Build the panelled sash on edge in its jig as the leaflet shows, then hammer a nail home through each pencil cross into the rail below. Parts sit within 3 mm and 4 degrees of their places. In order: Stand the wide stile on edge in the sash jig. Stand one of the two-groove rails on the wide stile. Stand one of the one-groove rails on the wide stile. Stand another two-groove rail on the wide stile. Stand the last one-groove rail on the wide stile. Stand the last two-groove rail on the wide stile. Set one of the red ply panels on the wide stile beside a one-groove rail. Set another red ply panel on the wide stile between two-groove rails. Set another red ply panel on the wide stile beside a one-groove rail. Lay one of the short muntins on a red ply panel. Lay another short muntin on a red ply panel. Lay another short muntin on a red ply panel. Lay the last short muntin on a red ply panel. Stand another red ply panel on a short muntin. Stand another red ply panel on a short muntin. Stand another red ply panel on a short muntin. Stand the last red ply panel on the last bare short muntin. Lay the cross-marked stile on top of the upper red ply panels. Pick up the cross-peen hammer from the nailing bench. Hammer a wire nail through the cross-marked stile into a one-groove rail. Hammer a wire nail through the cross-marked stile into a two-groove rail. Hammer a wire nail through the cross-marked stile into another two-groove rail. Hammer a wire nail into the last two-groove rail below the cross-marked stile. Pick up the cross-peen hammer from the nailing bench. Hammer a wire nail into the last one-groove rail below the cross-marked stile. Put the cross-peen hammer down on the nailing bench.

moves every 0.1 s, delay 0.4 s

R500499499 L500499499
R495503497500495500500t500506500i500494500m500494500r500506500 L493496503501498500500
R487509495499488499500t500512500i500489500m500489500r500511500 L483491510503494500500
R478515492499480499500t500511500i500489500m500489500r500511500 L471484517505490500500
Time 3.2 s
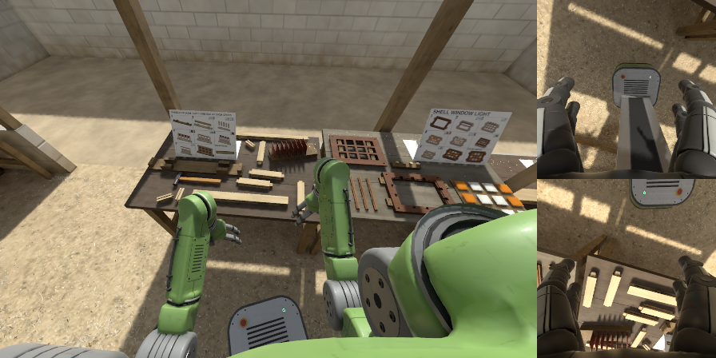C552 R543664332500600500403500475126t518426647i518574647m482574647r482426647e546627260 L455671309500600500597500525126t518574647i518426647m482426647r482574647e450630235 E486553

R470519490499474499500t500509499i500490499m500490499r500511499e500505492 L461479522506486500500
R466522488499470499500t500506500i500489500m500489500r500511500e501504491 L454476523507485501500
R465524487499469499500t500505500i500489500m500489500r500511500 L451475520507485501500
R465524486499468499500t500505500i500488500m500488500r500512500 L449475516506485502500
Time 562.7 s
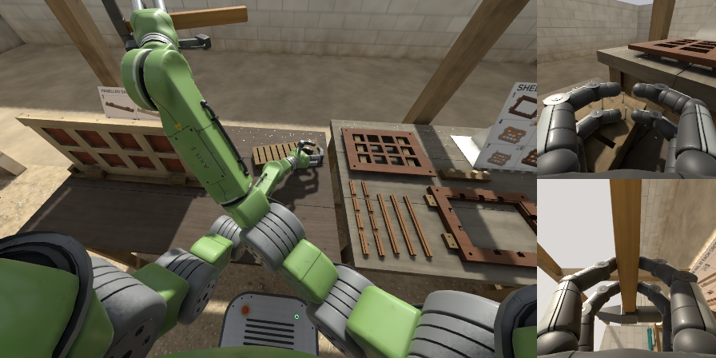C553 R441531379466495594498600505019t518485646i518520646m482518646r482487645e503588283 L554649405577510563564500423012t518514630i518486630m482486630r482514631e475627296 E506553

Li500505500r500495500
Lt500496500i500505500m500505500r500495500
Lt500497500i500505500m500505500r500495500
Ri500455472r500540474 Lt500497500i500505500m500505500r500495500
Lt500501500i500501500m500501500r500499500
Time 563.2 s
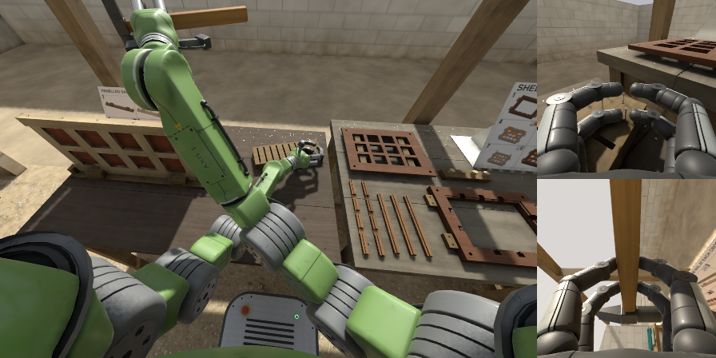C553 R441531379466495594498600505019t518485646i518520646m482518646r482487645e503588283 L555649405577511563564500423003t518509630i518490631m482490630r482510631e475627296 E506553

Lt500499498i500503497m500503497r500497497
Li500504496m500504496r500496496
Lt500497498i500505497m500505497r500494497
Lt500497499r500495498
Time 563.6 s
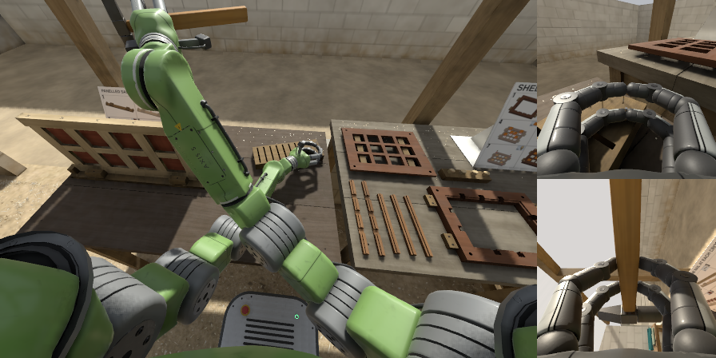C553 R441531379466495594498600505019t518485646i518520646m482518646r482487645e503588283 L554649405577511563564500423000t518507631i518493631m482493631r482507631e475627296 E506553

hold
hold
hold
L501498499
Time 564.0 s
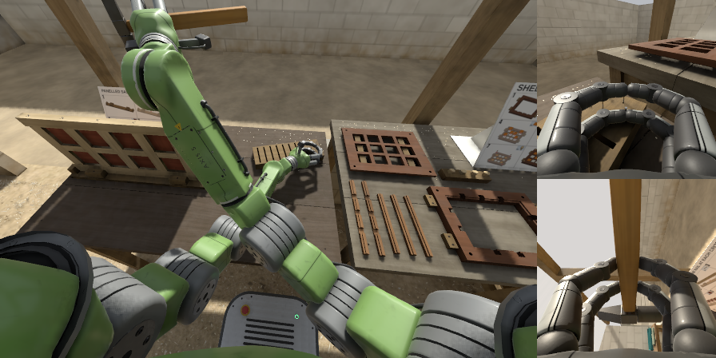C553 R441531379466495594498600505019t518485646i518520646m482518646r482487645e503588283 L554649405577511563564500423000t518507630i518495630m482494629r482505630e475627296 E506553

L501497498
L501495499
L501492499m500505498
L501489499
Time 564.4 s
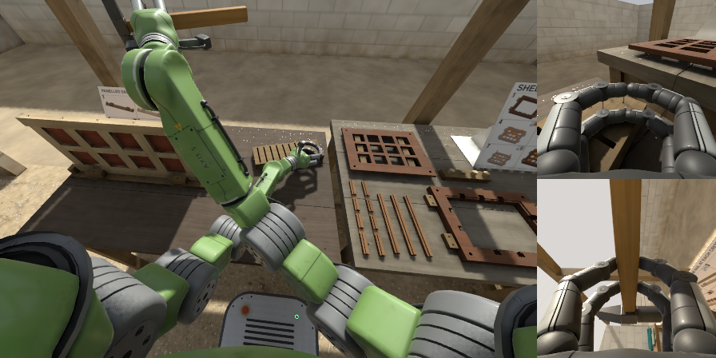C553 R441531379466495594498600505019t518485646i518520646m482518646r482487645e503588283 L554649405577511563564500423000t518507630i518494630m482494629r482505630e475627296 E506553

L501488499
L502485499
L502484499
L501488499
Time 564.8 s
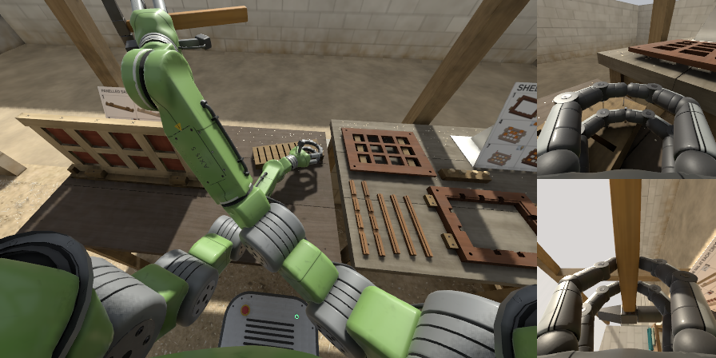C553 R441531379466495594498600505019t518485646i518520646m482518646r482487645e503588283 L554646405577511563564500423000t518507630i518494630m482494630r482505630e475626296 E506553

hold
hold
hold
Lt500498502i500502501
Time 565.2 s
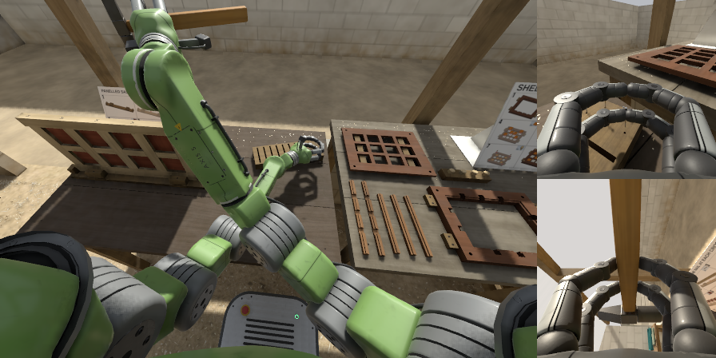C553 R441531379466495594498600505019t518485646i518520646m482518646r482487645e503588283 L555641406577511563564500423000t518507630i518494630m482494630r482505630e475625296 E506553

Li500497502m500503499r500497499
Lt500506504i500497502
Lt500506504i500497502
Lt500506504i500497502m500503498r500497498
Lt500506504i500497502
Lt500506503i500497502m500502499
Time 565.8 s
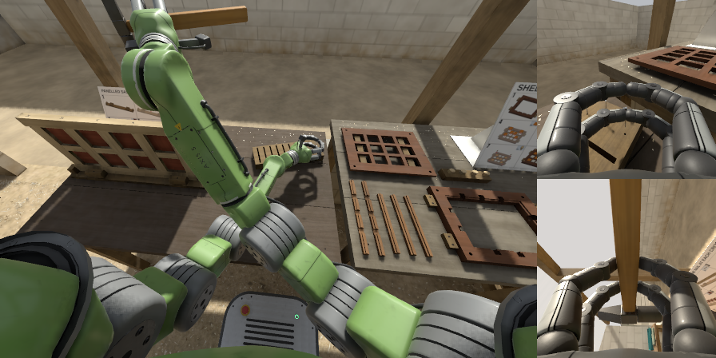C553 R441531379466495594498600505019t518485646i518520646m482518646r482487645e503588283 L555641406577511563564500423000t518507633i518492632m482494630r482505630e475625296 E506553

Lt500507503i500497502r500498499
Lt500506503i500496502
hold
hold
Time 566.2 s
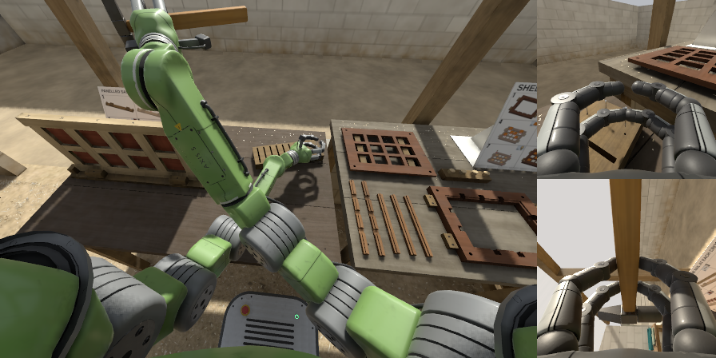C553 R441531379466495594498600505019t518485646i518520646m482518646r482487645e503588283 L555641406577511563564500423011t518516638i518489635m482494630r482505630e475625296 E506553

R501508498 L494488495499500499500
R502519498 L485476490498500497500
R502528498 L472468483498501495500
R502528498 L463466478498502493500
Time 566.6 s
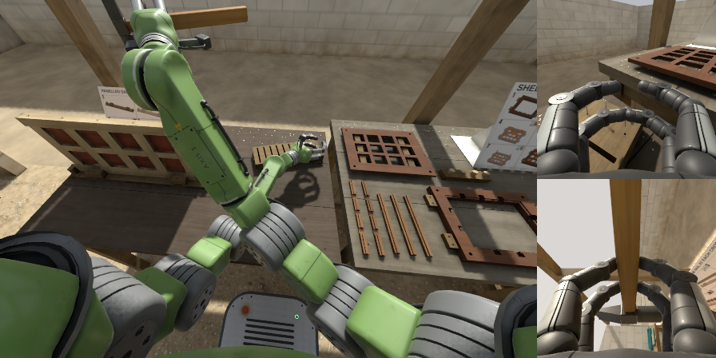C553 R441531379466495594498600505019t518485646i518520646m482518646r482487645e503588283 L555641406577511563564500423020t518522641i518485636m482494630r482505631e475625296 E506553

R501525498 L457465475497502493500
R501519499 L455464474497503492500
R501510499 L455465474498503493500
R502503499500500500500 L456466474499503493500
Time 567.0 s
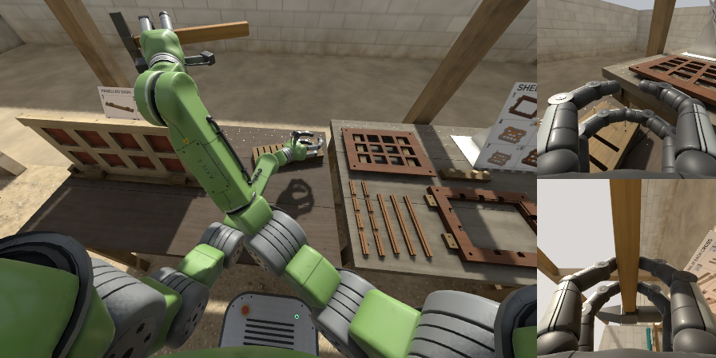C553 R442541379466495594498600505019t518485646i518520646m482519646r482487645e505596281 L544630400578508562563494422021t518522641i518485636m482494630r482505631e468627288 E506553

L455466474500503493500
L454466474500503494500
L453466475500503494500
L453467475500503495500
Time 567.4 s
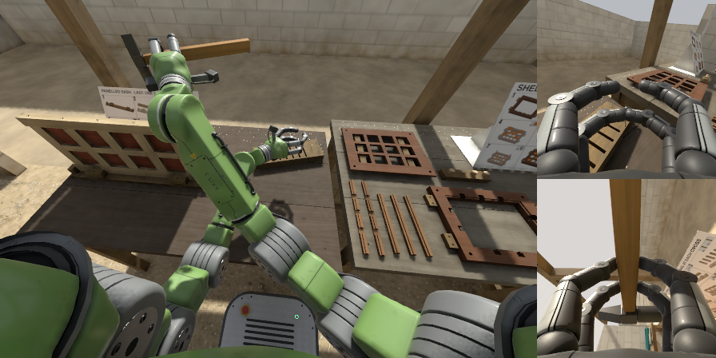C553 R442547379466495594499600505019t518485646i518520646m482519646r482487645e507599280 L526616389580502560560485421021t518522641i518485636m482494631r482505631e460629278 E506553

L452469476501504495500
L451469477501504496500t500503500i500496502
Rm500455470r500539474 L450469479502504496500
L449470480502503497500m500501499
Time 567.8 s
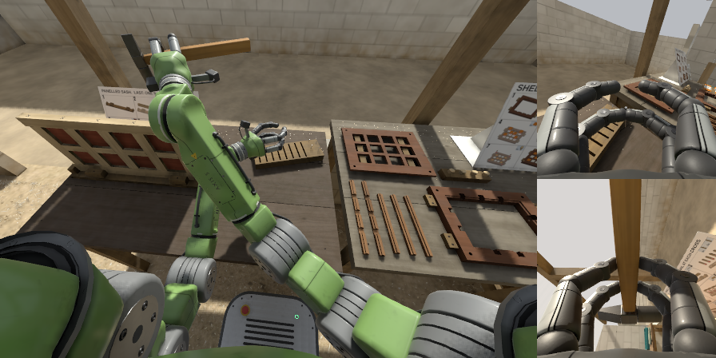C553 R442547379466495594499600505019t518485646i518520646m482519646r482487645e507599280 L506603379582496557556480419021t518522641i518485636m482494631r482505630e454629270 E506553

R501498498 L447472482503503498500t500503500i500496501
L446474485503504499500i500496501
L445475488503504499500t500503500i500496501
L443477490504503500500
